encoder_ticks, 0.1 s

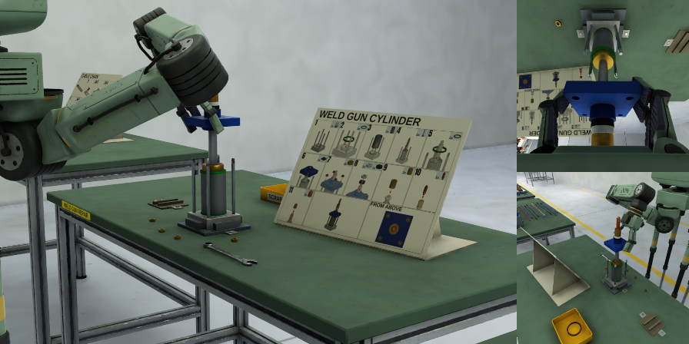R joints 59 111 -59 128 -84 92 -105, 647 69 237, 50 0 -87, 1 100 0, 89. Torso joints 570. Base. Camera -193 -1353 408, 56 81 -17, 82 -57 0
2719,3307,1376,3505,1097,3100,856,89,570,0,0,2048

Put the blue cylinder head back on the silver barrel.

2724,3292,1350,3538,1066,3080,875,72,570,0,0,2048
